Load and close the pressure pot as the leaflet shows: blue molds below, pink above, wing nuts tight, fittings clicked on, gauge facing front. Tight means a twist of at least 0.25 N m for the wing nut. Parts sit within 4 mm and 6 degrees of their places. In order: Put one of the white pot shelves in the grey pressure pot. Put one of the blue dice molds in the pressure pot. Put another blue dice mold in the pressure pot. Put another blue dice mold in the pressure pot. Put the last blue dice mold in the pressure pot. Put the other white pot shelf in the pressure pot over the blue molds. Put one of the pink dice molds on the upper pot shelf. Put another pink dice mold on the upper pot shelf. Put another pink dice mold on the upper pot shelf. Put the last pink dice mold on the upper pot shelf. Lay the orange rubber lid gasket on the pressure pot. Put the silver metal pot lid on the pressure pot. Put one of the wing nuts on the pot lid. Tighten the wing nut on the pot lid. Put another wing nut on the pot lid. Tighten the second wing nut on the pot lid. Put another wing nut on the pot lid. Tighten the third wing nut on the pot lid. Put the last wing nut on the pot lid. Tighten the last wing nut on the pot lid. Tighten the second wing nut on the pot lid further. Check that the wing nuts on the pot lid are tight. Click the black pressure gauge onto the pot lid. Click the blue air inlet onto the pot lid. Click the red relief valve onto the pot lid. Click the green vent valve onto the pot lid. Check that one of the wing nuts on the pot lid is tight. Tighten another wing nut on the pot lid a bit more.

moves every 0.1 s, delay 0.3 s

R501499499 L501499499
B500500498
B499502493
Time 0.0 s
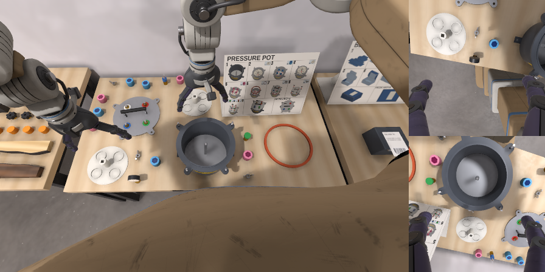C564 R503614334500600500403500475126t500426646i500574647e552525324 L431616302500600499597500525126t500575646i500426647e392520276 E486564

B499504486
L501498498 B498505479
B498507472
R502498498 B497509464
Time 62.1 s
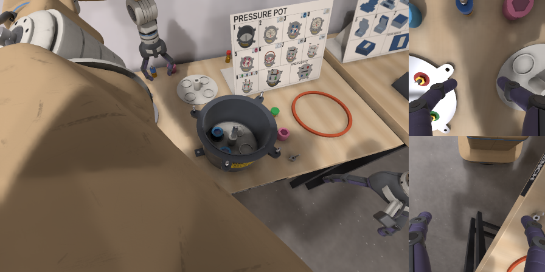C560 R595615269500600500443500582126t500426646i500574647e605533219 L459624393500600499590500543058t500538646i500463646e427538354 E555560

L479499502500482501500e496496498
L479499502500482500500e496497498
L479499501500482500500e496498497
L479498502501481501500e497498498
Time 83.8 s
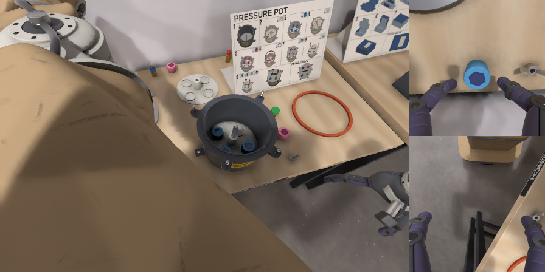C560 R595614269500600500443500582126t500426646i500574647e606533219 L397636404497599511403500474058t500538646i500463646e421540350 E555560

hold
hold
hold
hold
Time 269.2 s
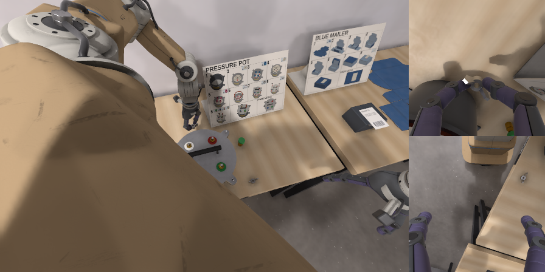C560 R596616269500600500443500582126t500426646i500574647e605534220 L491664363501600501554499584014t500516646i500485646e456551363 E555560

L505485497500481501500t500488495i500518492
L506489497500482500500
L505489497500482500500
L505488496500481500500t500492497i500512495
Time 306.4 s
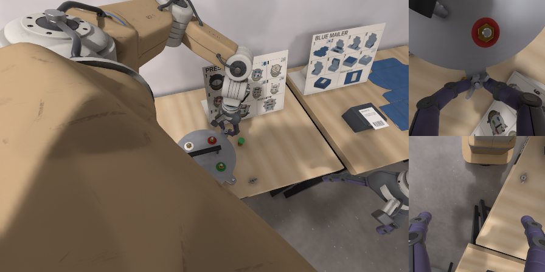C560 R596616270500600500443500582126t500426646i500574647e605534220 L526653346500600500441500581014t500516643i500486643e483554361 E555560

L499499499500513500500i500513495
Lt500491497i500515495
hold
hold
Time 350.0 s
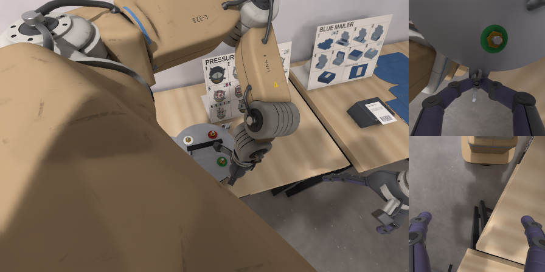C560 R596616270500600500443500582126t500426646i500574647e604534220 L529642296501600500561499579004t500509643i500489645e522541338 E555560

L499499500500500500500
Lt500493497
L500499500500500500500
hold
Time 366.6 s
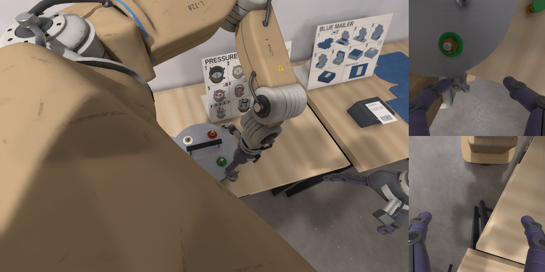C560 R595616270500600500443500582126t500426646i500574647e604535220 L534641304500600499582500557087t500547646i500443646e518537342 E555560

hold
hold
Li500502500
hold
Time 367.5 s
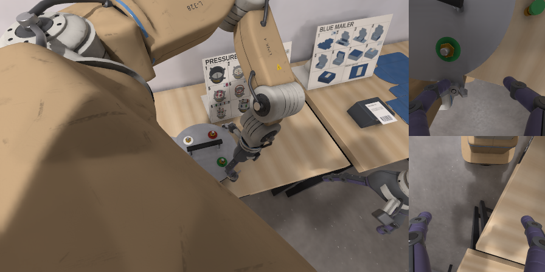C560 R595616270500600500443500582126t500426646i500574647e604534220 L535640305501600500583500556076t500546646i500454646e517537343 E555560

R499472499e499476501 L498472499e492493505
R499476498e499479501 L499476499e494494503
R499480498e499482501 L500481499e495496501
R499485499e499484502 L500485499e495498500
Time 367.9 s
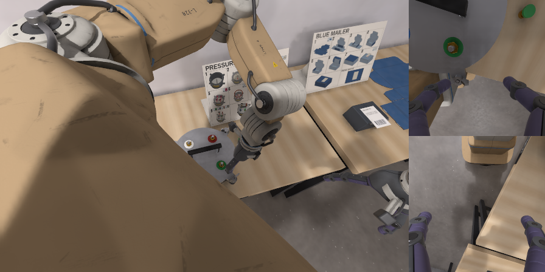C560 R596614270500600500443500582126t500426646i500574647e604533220 L534639305501600499583500556076t500546646i500454646e513545347 E555560

R499492499e499491502 Le495504500
hold
hold
hold
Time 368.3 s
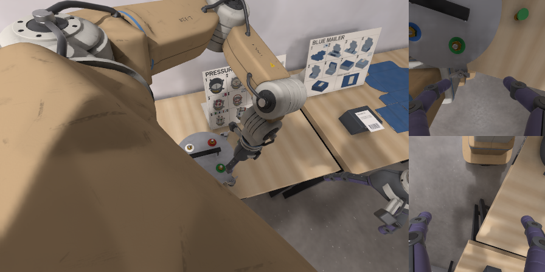C560 R596615270500600500443500582126t500426646i500574647e604534220 L535640305500600500583500556076t500546646i500454646e511550347 E555560

hold
B499500500
B492503500
L499498498 B479508500
B466513500
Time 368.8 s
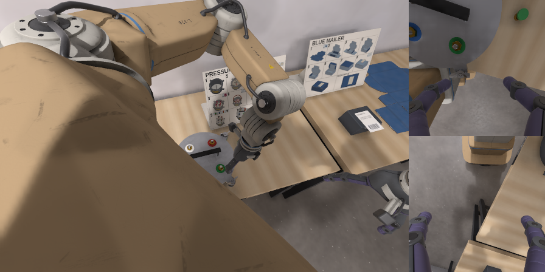C560 R596615270500600500443500582126t500426646i500574647e604534220 L534640305501600500583500556076t500546646i500454646e510552347 E555560

B455516500
B449518500
B447519500
B452518500
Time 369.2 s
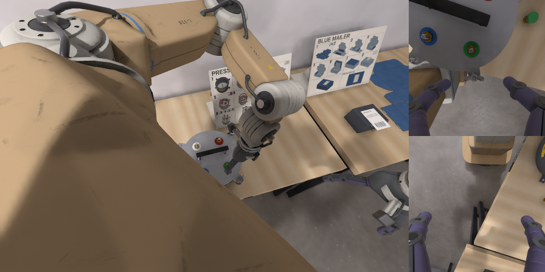C560 R594615269500600500443500582126t500426646i500574647e603534219 L533640304501600500583500556076t500546646i500454646e509552346 E555560

B460515500
B472510500
B487505500
hold
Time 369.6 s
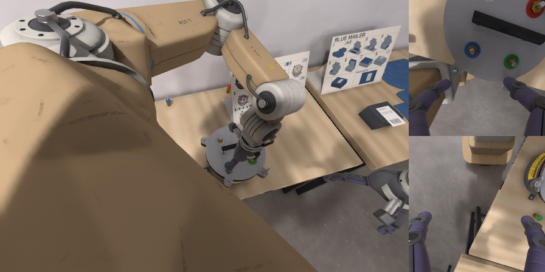C560 R596615270500600500443500582126t500426646i500574647e606534221 L535640306501600500583499556076t500546646i500454646e512552347 E555560

hold
hold
hold
hold
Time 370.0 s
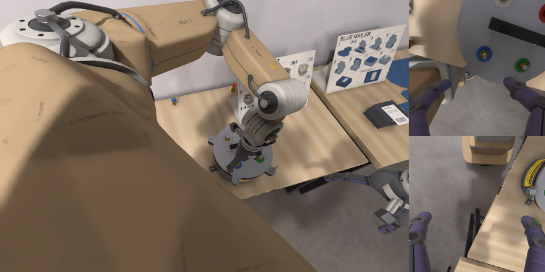C560 R597616270500600500443500582126t500426646i500574647e605534220 L536640305501600500583500556076t500546646i500454646e512552347 E555560

hold
hold
hold
L496499500500496500500t500490500i500511500
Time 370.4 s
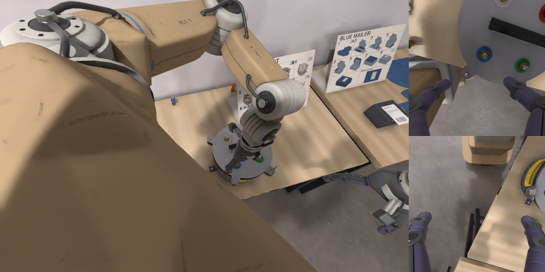C560 R596615270500600500443500582126t500426646i500574647e605534220 L535640305501600500583500556076t500546646i500454646e511552347 E555560

L490500501500492500500t500489500i500512500e497496504
L484501502500486500500t500488500i500512500e496491506
L480501504500481500500t500489500i500512500e494489507
L475502505500476500500t500497500i500505500e489495509
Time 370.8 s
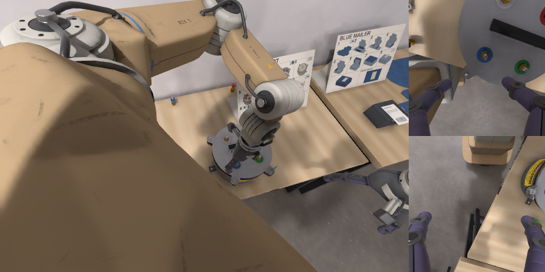C560 R595615270500600500443500582126t500426646i500574647e604534220 L533640305501600500579500561061t500539646i500461646e510551348 E555560

L470504506500472500500t500486497i500521495
L468505506500470500500t500496499i500505499
L467505507500468501500t500484496i500521494
L467505507500467501500t500503502i500494503
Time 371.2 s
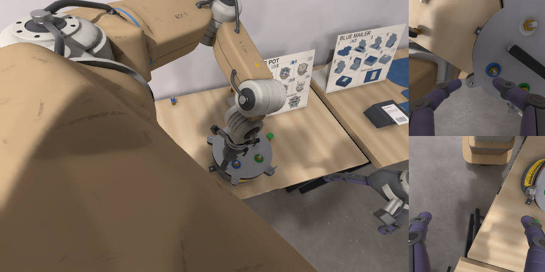C560 R596615270500600500443500582126t500426646i500574647e604534220 L523642308501600500554499584039t500529645i500473646e505549352 E555560

L466506506500467500500t500504502i500493502
L466509504500468500500i500489503
L465512502500467500500
L466516499500468500500
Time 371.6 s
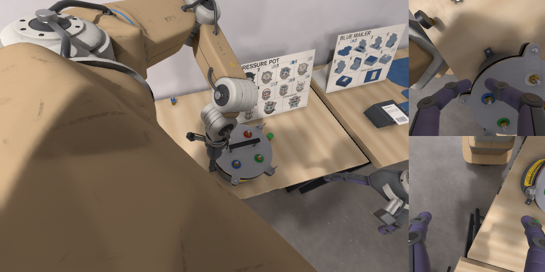C560 R596615270500600500443500582126t500426646i500574647e605534220 L511644311501600500514500599023t500522645i500482645e497552356 E555560

L464519496500468500500
L464520495501469500500
L465520494500468500500
L466521494500468500500
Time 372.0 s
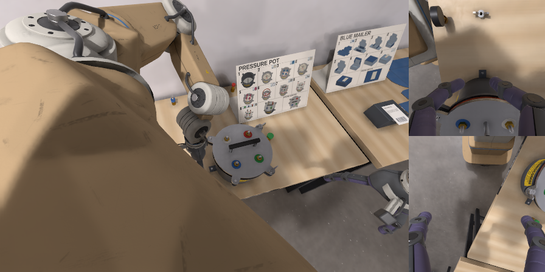C560 R596615270500600500443500582126t500426646i500574647e605534220 L494652312501600500460500592036t500526646i500474646e480561359 E555560

L466523495500468500500
L467527494500468499500
L471530494500470499500
L477534495500473499500e476510489
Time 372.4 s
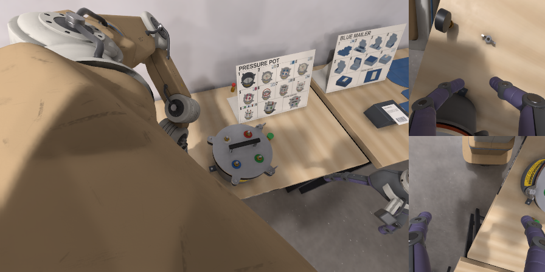C560 R596615270500600500443500582126t500426646i500574647e605534220 L478662310499600501422499562036t500527646i500474646e461568358 E555560

L486535495500478498500e492514489
L493534496500484498500
L496528497499490499500
L499520498499494499500
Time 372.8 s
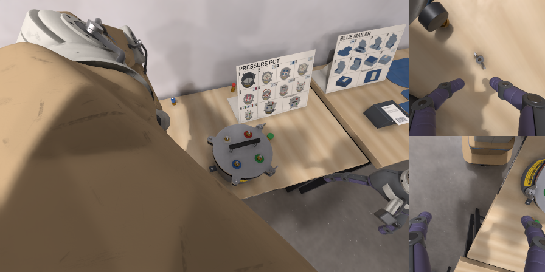C560 R596615270500600500443500582126t500426646i500574647e605534220 L468678309499600501403499526036t500527646i500474646e451574353 E555560

L499514498500497499500
L500506498
L500501498500500500500
hold
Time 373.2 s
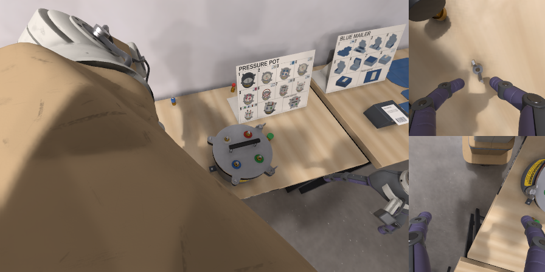C560 R596616270500600500443500582126t500426646i500574647e605534220 L467688308500600501401500515036t500527646i500474646e451579350 E555560

hold
L500504498
L499510498
L499513497
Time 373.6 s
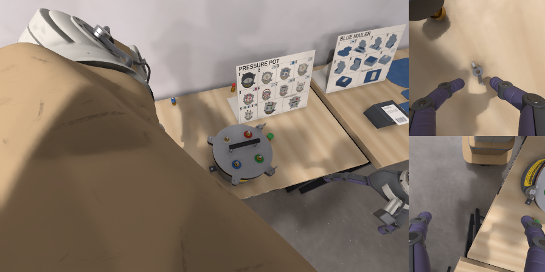C560 R596615270500600500443500582126t500426646i500574647e605534220 L467689308500600501401500515036t500527646i500474646e452580349 E555560

L498514496
L498512497
L499509498
L499506498
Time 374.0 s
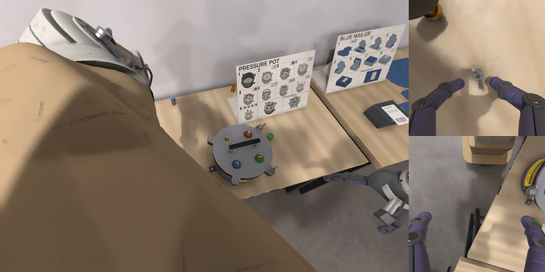C560 R596615270500600500443500582126t500426646i500574647e605534220 L467695307500600501401500515036t500527646i500474646e453583347 E555560

L500504498
L500502499
hold
hold
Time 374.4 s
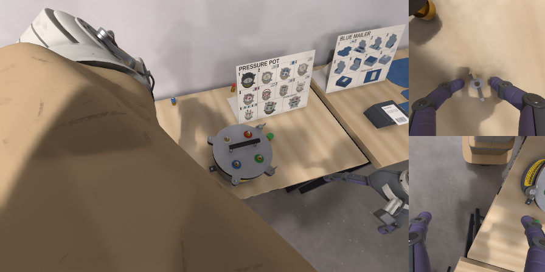C560 R596615270500600500443500582126t500426646i500574647e605534220 L467698307500600501401500515036t500527646i500474646e454585345 E555560

Lt500495500i500504500
L500499500
Lt500495500i500504500
Lt500495500i500504500
Lt500495500i500504500
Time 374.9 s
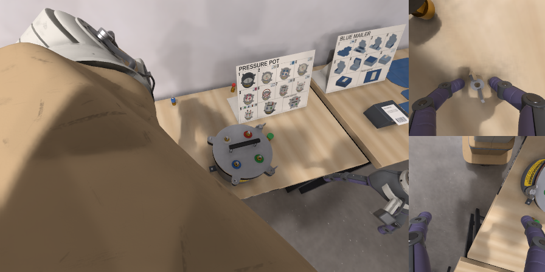C560 R596615270500600500443500582126t500426646i500574647e605534220 L467698307500600501401500515032t500524646i500476646e454586345 E555560

Lt500495500i500504500
Lt500495500i500504500
Lt500495500i500504500
Lt500495500i500504500
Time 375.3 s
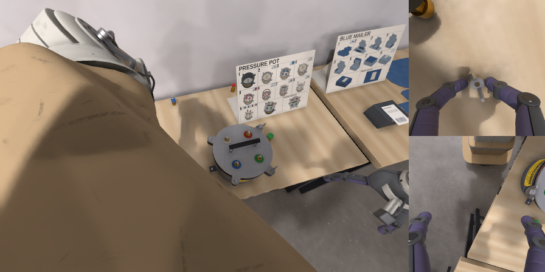C560 R596615270500600500443500582126t500426646i500574647e605534220 L467698307500600501401500515020t500518646i500481646e454585345 E555560

Lt500498499i500502499
Lt500493497i500510496
Lt500489495i500517493
Lt500487494i500519492
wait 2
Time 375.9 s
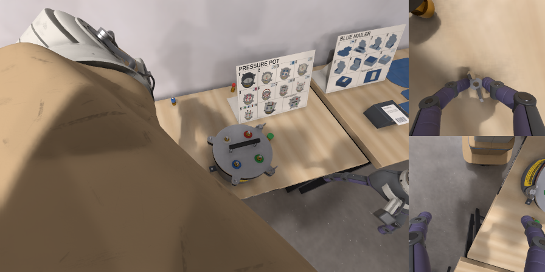C560 R596616270500600500443500582126t500426646i500574647e605534220 L467698307500600501401500515014t500514646i500484646e454585345 E555560

L500494499
L501487499t500488495
L506480499
L512475498500499500500e503489511
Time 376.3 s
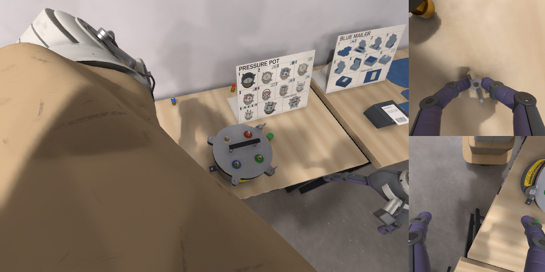C560 R596615270500600500443500582126t500426646i500574647e605534220 L467698307500600501401500515013t500514645i500484646e454585345 E555560

L518469497e506487512
L524462497500499500500e508486512
L527460496500498500500e513489510
L529462495e522494507
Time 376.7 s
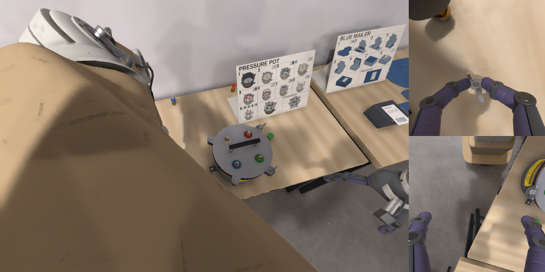C560 R596615270500600500443500582126t500426646i500574647e605534220 L472687307500600500401500514013t500514645i500484646e454580349 E555560

L531465495
L532466494500499501500
L534466493501498501500
L535467492501498501500e568491496
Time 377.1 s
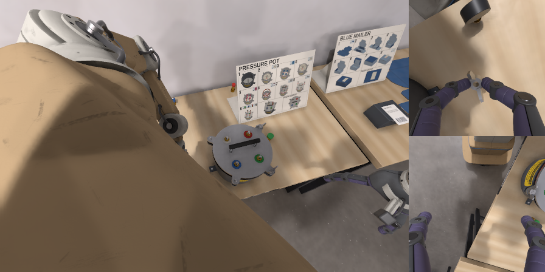C560 R596615270500600500443500582126t500426646i500574647e605534220 L484671305501600500401501513013t500514645i500484646e462577353 E555560

L537470492501498501500e574478495
L538475492e571469492
L541484491501498502500e561468487
L546491490e548475484
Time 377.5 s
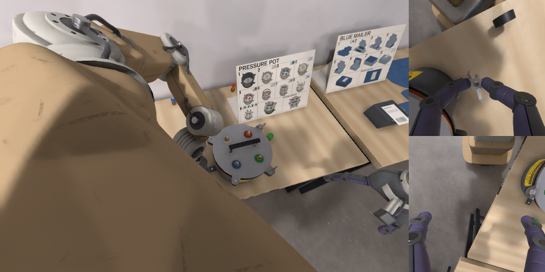C560 R596615270500600500443500582126t500426646i500574647e605534220 L499657302501600500401501510013t500514645i500484646e487573352 E555560

L547494490500498501500e534485484
L544495491e525491484
L537496491500499500500e519494485
L531499492500499499500e516497486
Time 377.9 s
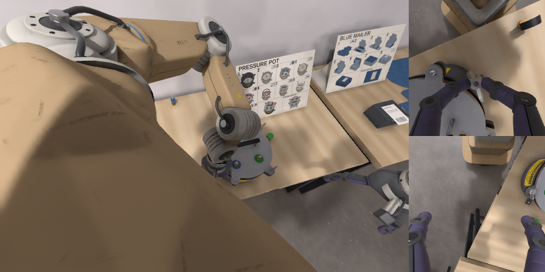C560 R596615270500600500443500582126t500426646i500574647e604534220 L516653300500600501400500508013t500514645i500484646e504564347 E555560

L519504494
L508507497
L502505499
hold
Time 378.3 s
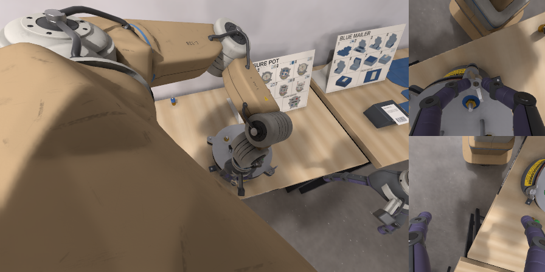C560 R595615270500600500443500582126t500426646i500574647e604534220 L531653296499600501400499506013t500514645i500484646e514561340 E555560

hold
L499499499
hold
L499500500
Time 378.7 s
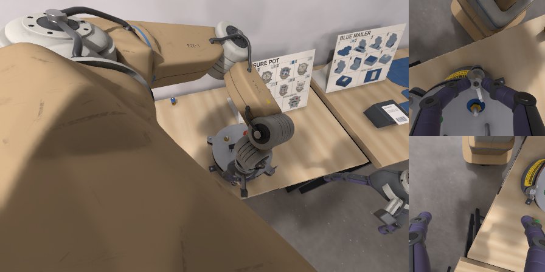C560 R596615270500600500443500582126t500426646i500574647e604534220 L532655296500600500400500506013t500514645i500484646e514562340 E555560

L498502502
L498502503
L498501503
hold
hold
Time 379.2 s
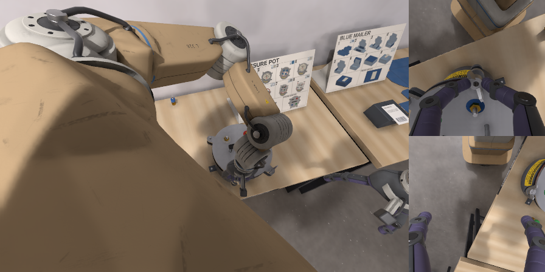C560 R596615270500600500443500582126t500426646i500574647e604534220 L532656297500600501400500506013t500514645i500484646e513563340 E555560

hold
L499500498
L499502498
L499503498
L499503499
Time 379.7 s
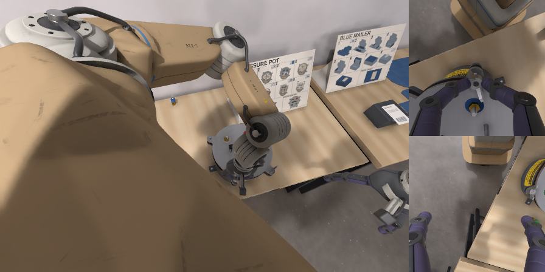C560 R596615270500600500443500582126t500426646i500574647e604534220 L532656298500600500400500506013t500514645i500484646e513563340 E555560

hold
hold
hold
hold
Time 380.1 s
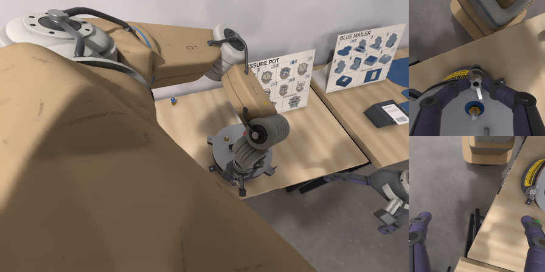C560 R596615270500600500443500582126t500426646i500574647e604534220 L532658297500600500400500506013t500514645i500484646e512564340 E555560

hold
hold
L498499500
hold
hold
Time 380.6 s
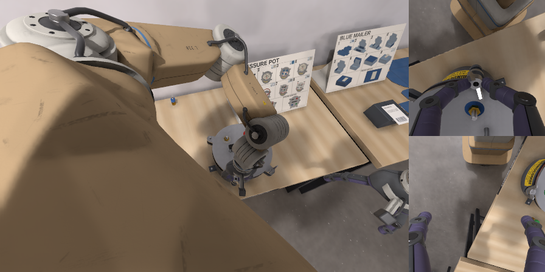C560 R596615270500600500443500582126t500426646i500574647e604534220 L532658297500600500400500506013t500514645i500484646e512564340 E555560

L498499499500503500500
L498500499500506500500
L498500499501509500500
L498501499501511500500
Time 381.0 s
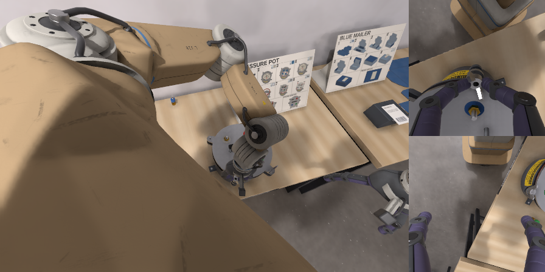C560 R596615270500600500443500582126t500426646i500574647e604534220 L532658298500600500400500507013t500514645i500484646e512564340 E555560

L498501499500512500500
L498500499500512500500
L498499500500510501500
L498499500500509501500
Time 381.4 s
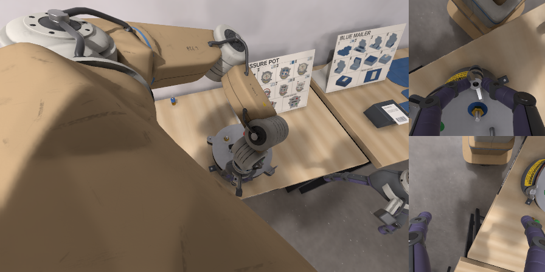C560 R596615270500600500443500582126t500426646i500574647e604534220 L532659297500600501402500518013t500513645i500484646e513564340 E555560

L498499500500517500500
L498499500500527500500
L498499500500531500500e506491498
L498499500500532500500
